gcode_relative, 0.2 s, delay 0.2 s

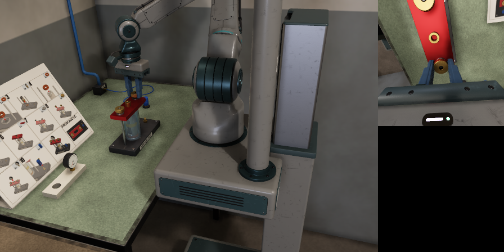R 394 -141 164, 1 1 -100, 99 -13 1, 27. Base. Camera -162 836 671, 30 -81 -50, -95 -32 -5

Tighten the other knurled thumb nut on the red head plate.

G91 G1 X0.2 Y0.0 Z-0.7 A0.2 B0.7 C-22.5 S21.2
